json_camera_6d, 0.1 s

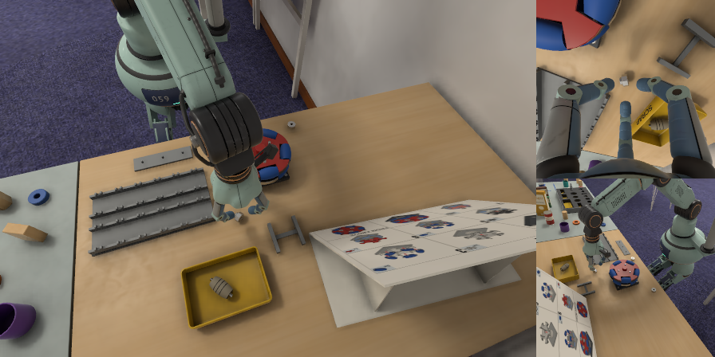R -61 59 550, -3 50 87, 26 84 -47, 36, tips 0 -26 146, 22 13 146, -23 13 146. Base. Camera 572, 3 -50 -86
{"arm": {"position": [-0.061, 0.059, 0.550], "rotation": [0.966, -0.210, 0.148, 0.256, 0.843, -0.473], "gripper": 0.036, "thumb": [0.000, -0.026, 0.146], "index": [0.022, 0.013, 0.146], "middle": [-0.023, 0.013, 0.146]}, "base": [0.000, 0.000, 0.000]}

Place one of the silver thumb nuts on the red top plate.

{"arm": {"position": [-0.059, 0.060, 0.549], "rotation": [0.973, 0.212, -0.088, -0.228, 0.844, -0.486], "gripper": 0.036, "thumb": [0.000, -0.026, 0.146], "index": [0.022, 0.013, 0.146], "middle": [-0.023, 0.013, 0.146]}, "base": [0.000, 0.000, 0.000]}
